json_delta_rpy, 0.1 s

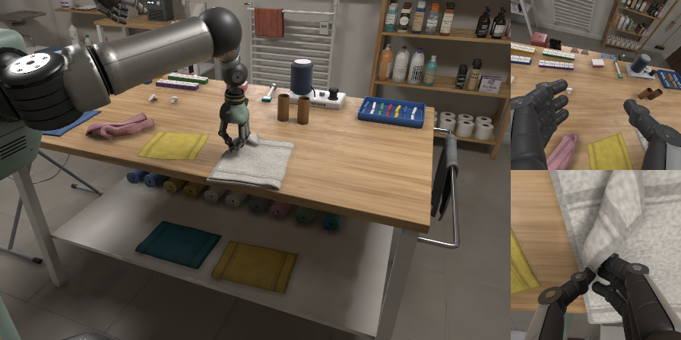R 621 -331 888, 0 4 -100, 9 -100 -4, 1, tips 0 -9 145, 23 2 145, 0 10 148, -23 0 145. L 737 77 1246, 81 -20 -55, -10 -97 20, 76, tips 0 48 145, 23 -46 147, 0 -46 147, -23 -46 147. Camera -398 -818 1466, 80 32 -51, 37 -93 -1

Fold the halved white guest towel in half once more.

{"right": {"position": {"x": 0.1, "y": 0.7, "z": 0.5}, "rotation": {"roll": -3.6, "pitch": -0.3, "yaw": 0.0}, "grip": 0.00}}
